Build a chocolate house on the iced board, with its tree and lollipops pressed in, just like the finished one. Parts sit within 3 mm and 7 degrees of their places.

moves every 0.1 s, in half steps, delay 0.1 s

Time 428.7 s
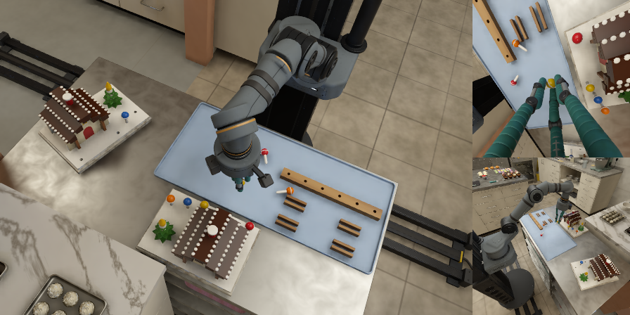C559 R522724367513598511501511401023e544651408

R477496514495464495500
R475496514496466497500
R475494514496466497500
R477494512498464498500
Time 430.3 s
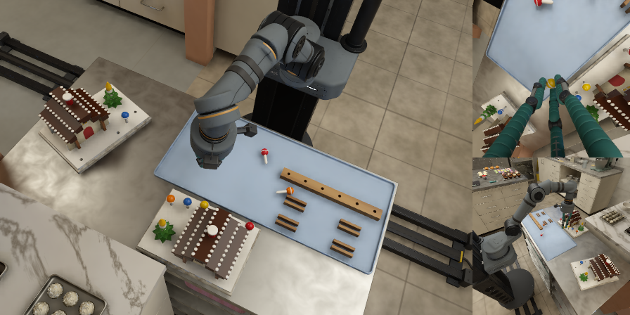C559 R501721378494598521588515455023e538646412

R475496512507466507500
R477498512509466506500
R475500512511466504500
R475498512511466504500e506504499
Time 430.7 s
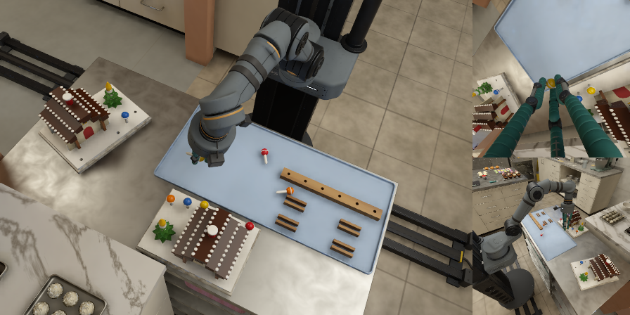C559 R496720381485596524595521477023e539645413

R475498514511466504500
R477498514513466504500
R477500514513468504500
R477500512513468504500
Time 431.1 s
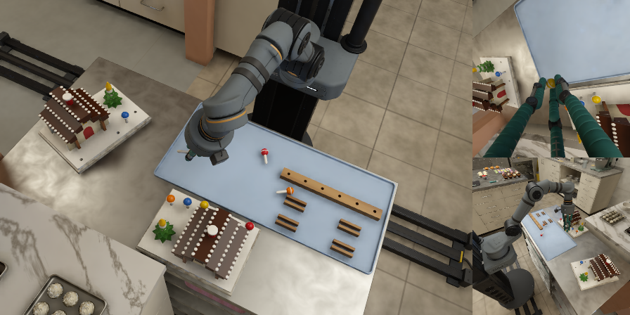C559 R491720384474593528597524507023e540645413

R477498512513466504500
R479498514516468503500
R477498514518468503500
R475498514518468501500
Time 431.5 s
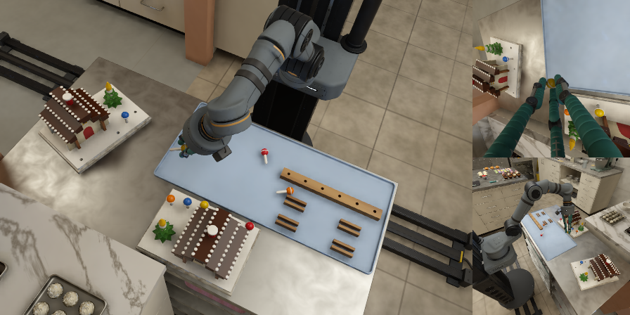C559 R486720387465588531591524534023e541644414

R477500512518472501500
R484500507512484502500
R496500501504494501500
hold
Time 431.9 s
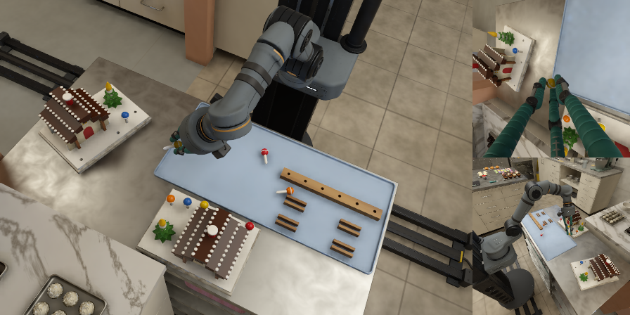C559 R482720388460585533585521548023e541644414

hold
R491500506508488501500
R480502511516474501500
R477500512520468502500
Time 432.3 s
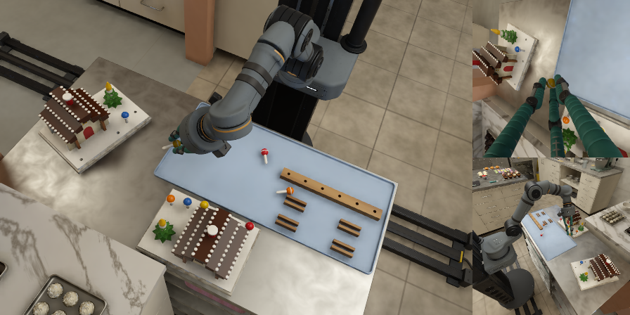C559 R480720389456583534580519557023e541644414

R477500512520470502500
R477500512520472502500
R475502512522472500500
R473502513524472500500
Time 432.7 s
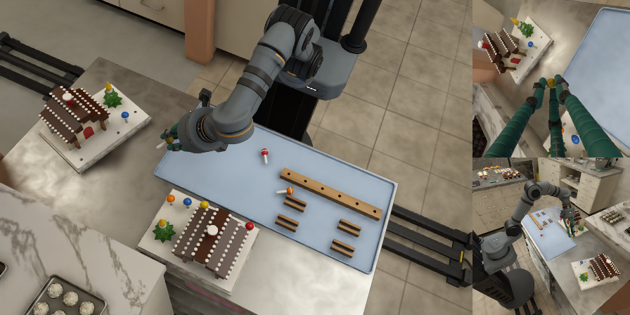C559 R475720392448578536565509575023e541643414

R473502513524472500500
R475502512524474500500
R477500512524474500500
R477500512524474500500
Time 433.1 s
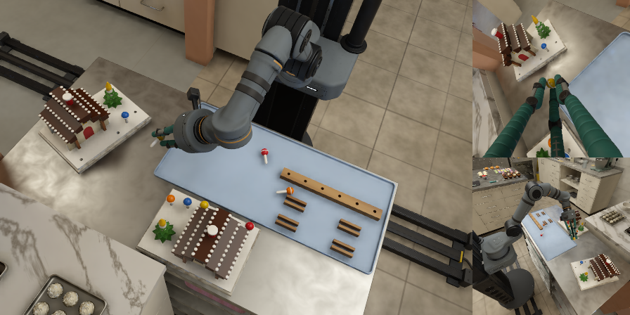C559 R471720395442572538551495586023e540644414

R477502514524474500500
R477502512526476501500
R477502512528478501500
R477502512529478499500
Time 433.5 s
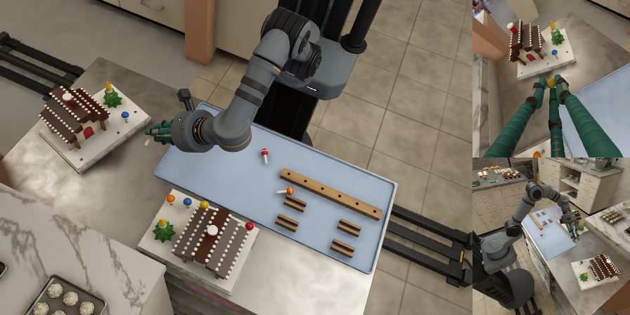C559 R465721398433563540532475592023e539645413

R475502512529478499500
R477502512529478499500
R477504512529478499500
R477504512529478499500
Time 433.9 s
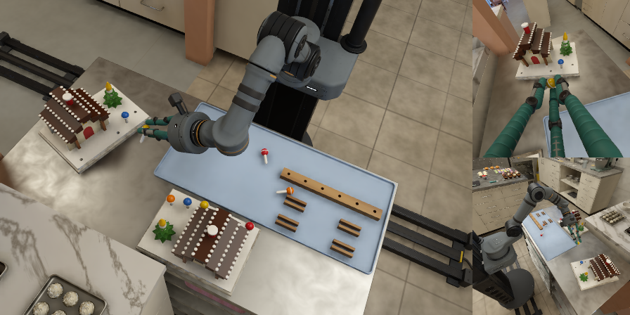C559 R460721401427555541516456588023e538646411

R477504514531480499500
R477504514531482499500
R475504512533484498500
R475502512533484498500
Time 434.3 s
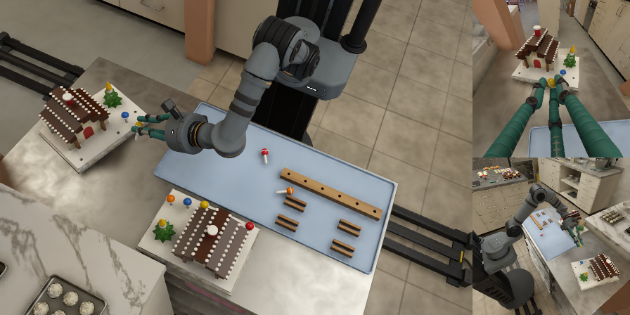C559 R455722404422546542504436577023e535649410

R475502512533482500500
R477502514533482500500
R477502512531484499500
R478504510533486498500
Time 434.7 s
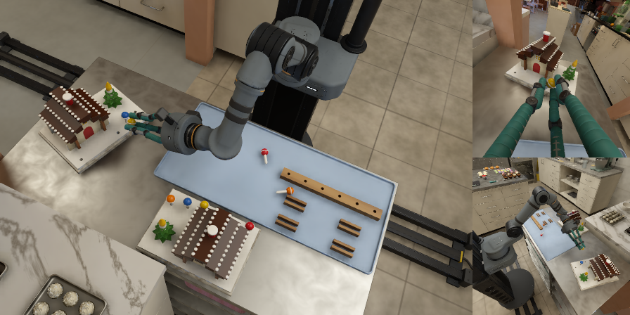C559 R449723406417536542494419559023e532652408

R477506512535488498500
R479506513535488498500
R479504514533490500500
R479504513533490500500
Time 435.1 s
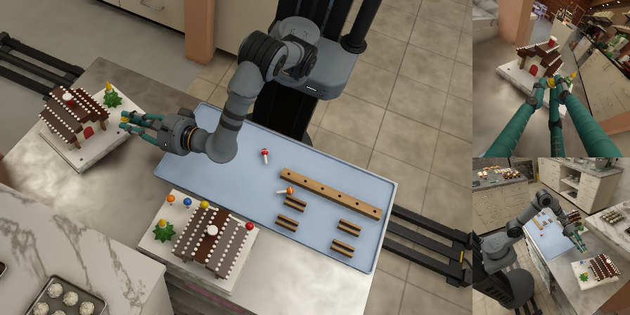C559 R445724409413526542489407535023e527656406

R478506510535490498500
R478508510535490498500
R477512512531490499500
R479532513520492500500
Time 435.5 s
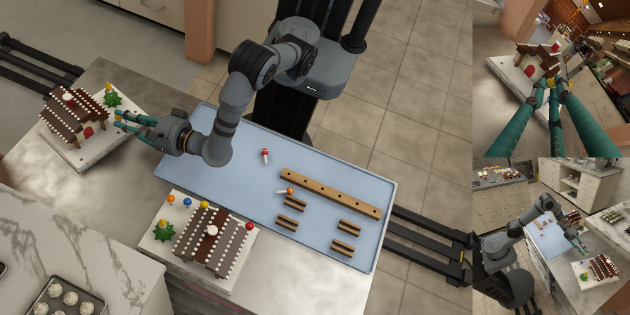C559 R441725411411518542486402513023e524660404

R482550511512496500500
R487546506
R492532501
R498514500
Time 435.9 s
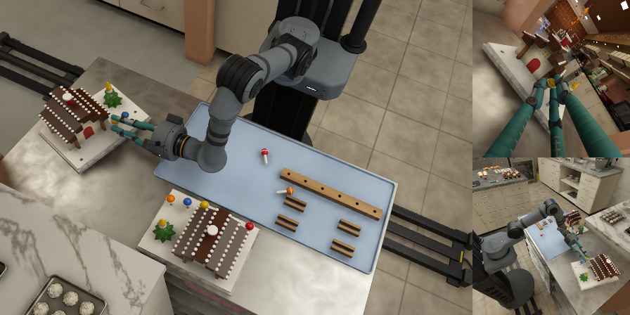C559 R437734413410514541486401504023e518669402

hold
R500500500
hold
hold
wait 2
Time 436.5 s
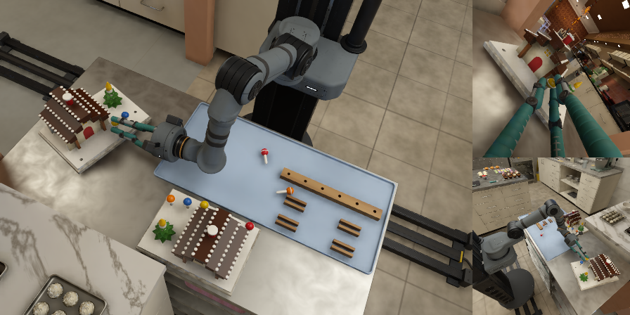C559 R437735413410515540486401505023e517670402

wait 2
R500502498
R501504496
R501506496
R498506498
R498504500
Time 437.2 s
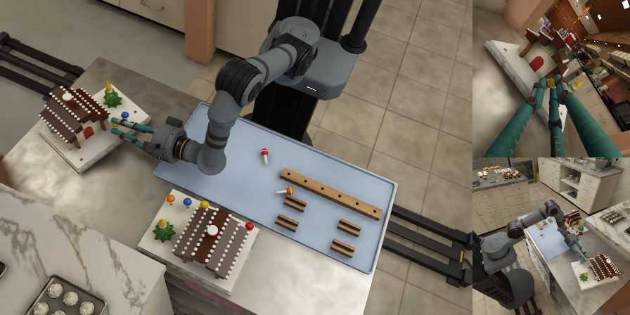C559 R437736412410515541486401505023e517671401

hold
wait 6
R502502500
R502506500
R502508500
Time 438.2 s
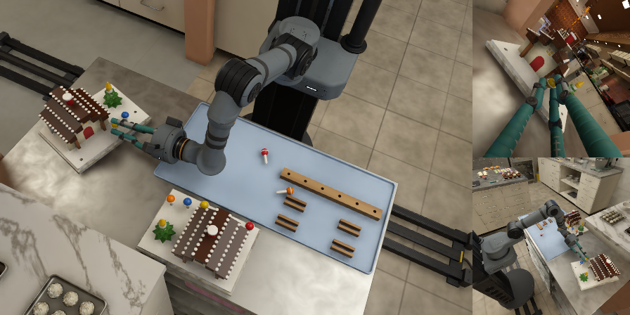C559 R437737412410515540486401505023e517672401

R500506500
R500506500
R498506500
R498506500
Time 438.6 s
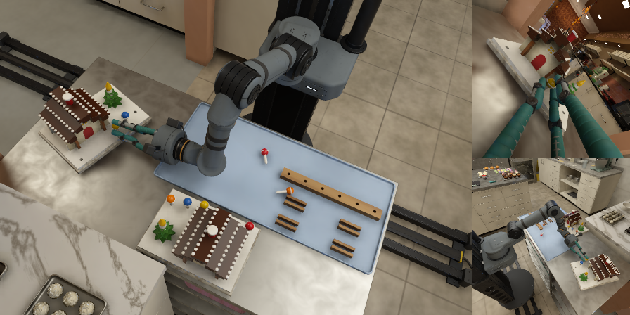C559 R437738412410515540486401505023e517673400

R498506500
hold
hold
hold
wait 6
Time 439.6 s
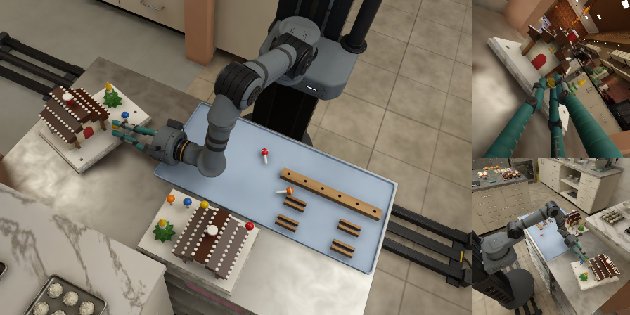C559 R437738412410514541487401505023e517674400

hold
hold
hold
R498506502
R496506501
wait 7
R496506501500500498514
R496506501500500498509
hold
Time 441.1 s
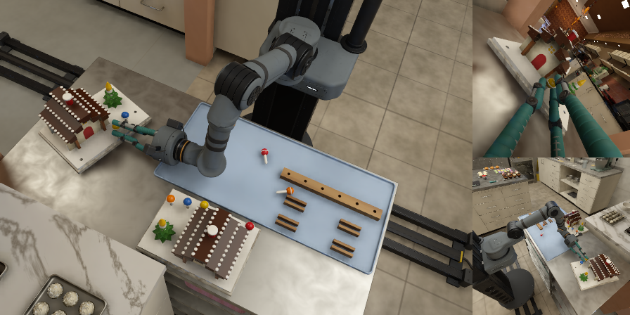C559 R437739412410515541486401505026e516674400

hold
R502498500
R500496500
R500496500
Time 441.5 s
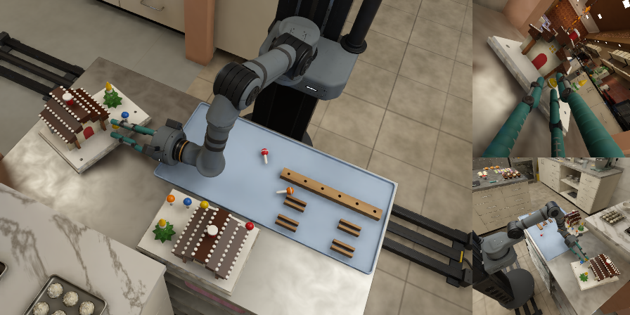C559 R437739413410515541486401505032e516674400

R500496500
hold
hold
hold
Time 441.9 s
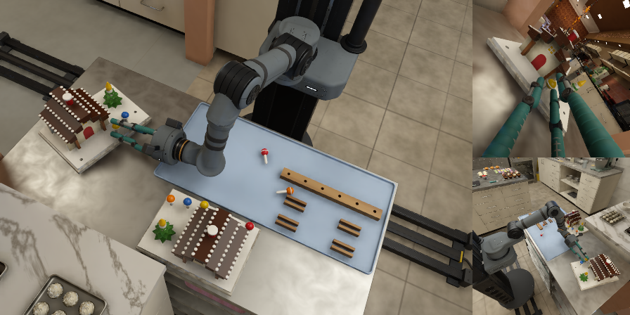C559 R436738412410515541486401505032e516673401

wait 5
R504500499
R509500496
R511498494
R513496494
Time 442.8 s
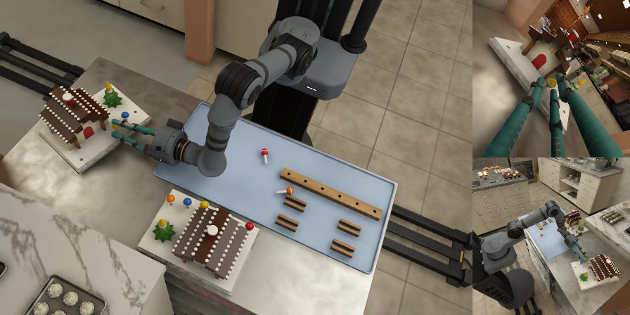C559 R438738412410515541486401505032e518673400

R526490489
R540480481
R536460482
R522448492
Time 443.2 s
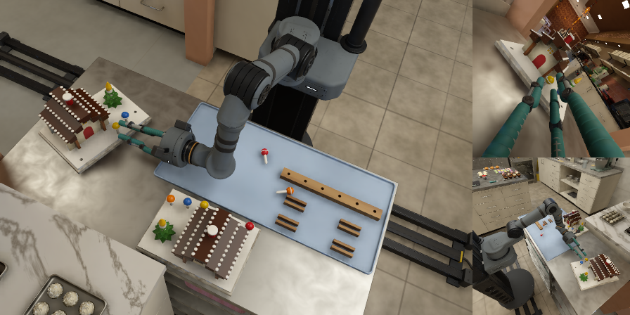C559 R444735409410515540486401505032e522671399

R511456498
R506470499
R503486496
hold
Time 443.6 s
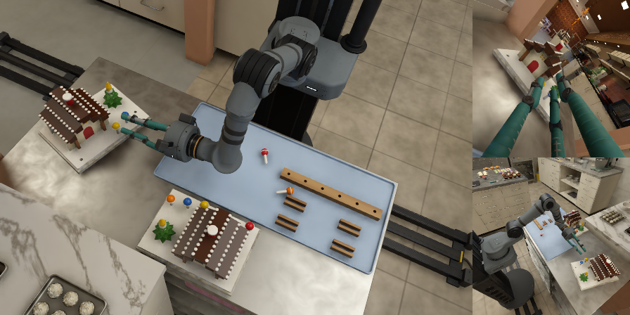C559 R446726408410515540486401505032e527663401

R500500500
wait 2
R500500498 B500499500
R503500496 B500497500
R507500497 B500496500
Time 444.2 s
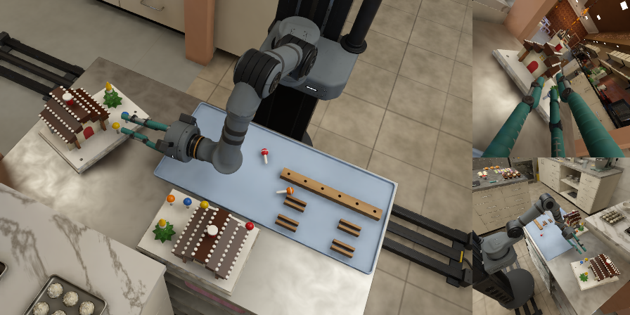C559 R446726408410515541486401505032e527663401

R511500496 B500495500
R513500494 B500493500
R516500493 B500492500
R516500493 B500491500
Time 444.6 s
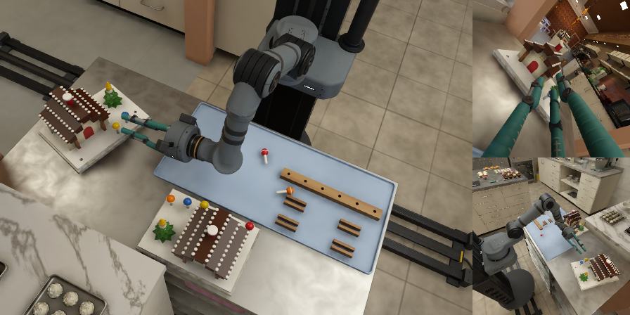C559 R447726408410515540486401505032e526663401

R520500491 B500489500
R522500490 B500488500
R522500490 B500487500
R525500488 B500486500
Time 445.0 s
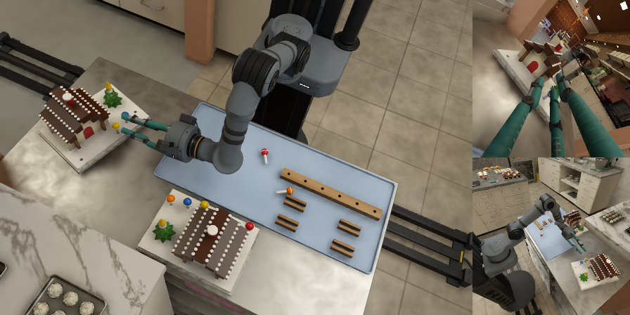C559 R446726408410515541486401505032e525663402

R529500487 B500485500
R529500487 B500485500
R529500487 B500484500
R529500487 B500484500
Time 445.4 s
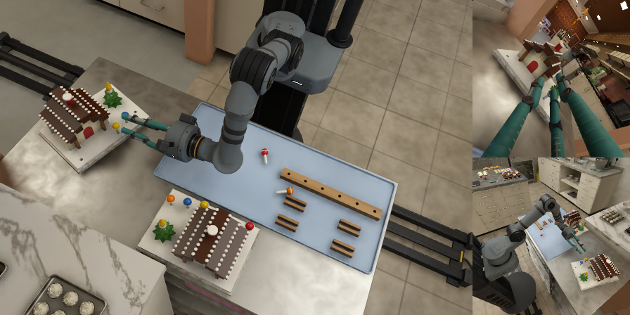C559 R447726408410515540486401505032e524663403

R529500487 B500483500
R531500485 B500483500
R531502485 B500483500
R531500487 B500484500
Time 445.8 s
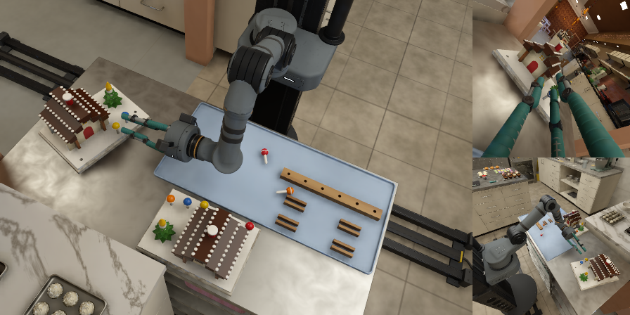C559 R447726408410515540486401505032e523663404

R529500487 B500484500
R529500487 B500484500
R527500487 B501485500
R526500489 B501486500
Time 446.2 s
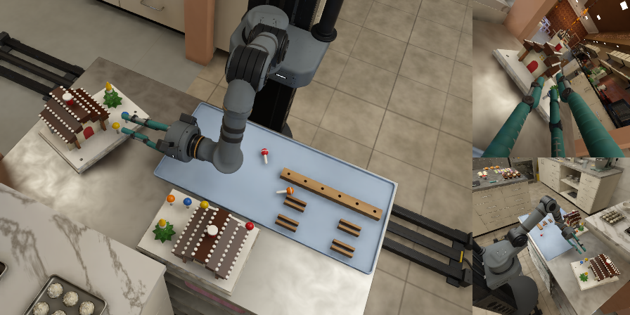C559 R447726408410515540486401505032e522664405

R525502488 B500487500
R524500490 B500487500
R520500491 B500488500
R518500491e523504498 B500490500
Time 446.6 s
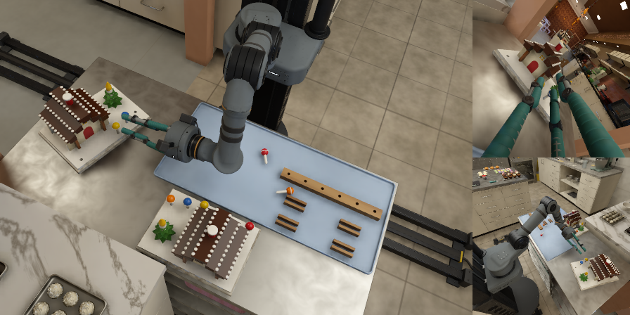C559 R447726408410515540486401505032e520664406

R516498493 B500491500
R518498493 B500493500
R511500496 B500494500
R507502497 B500495500
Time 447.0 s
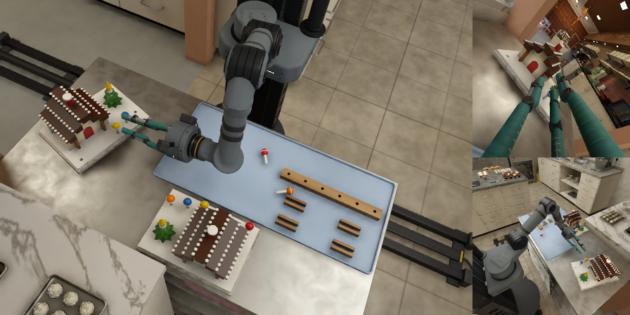C559 R447726408410515540486401505032e520665407

R507500497
B500499500
R502500498
hold
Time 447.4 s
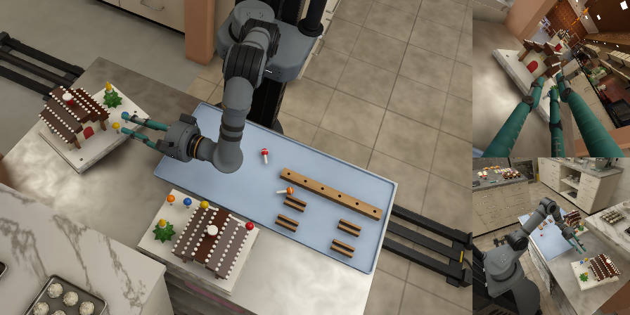C559 R447726408410515541486401505032e520665407

hold
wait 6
R504500499496500499496
R511498498490500498500
R521496496482498497500
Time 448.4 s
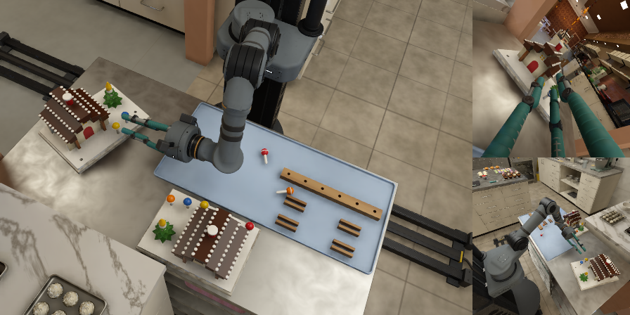C559 R447726408410516540485401507031e521664408

R530494491474498497500
R536492490468498496500
R538492491467498494500
R539492489465498494500
